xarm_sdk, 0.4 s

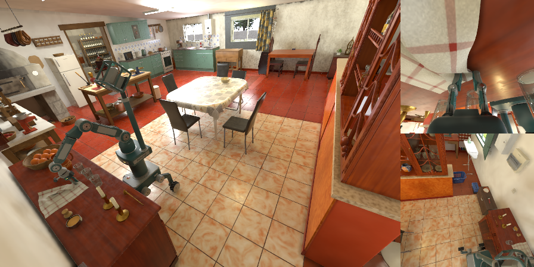R 536 50 15, -20 17 -97, -57 -82 -3, 19. Base. Camera 614 1484 1000, -64 -53 -56, -58 81 -10
arm.set_servo_cartesian([536.3, 50.1, 14.6, -178.4, 14.9, -34.6])
arm.set_gripper_position(234)
base.move(0.0, 0.0, 0.0)

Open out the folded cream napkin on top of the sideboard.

arm.set_servo_cartesian([537.9, 52.7, 14.5, -185.6, 14.8, -36.0])
arm.set_gripper_position(108)
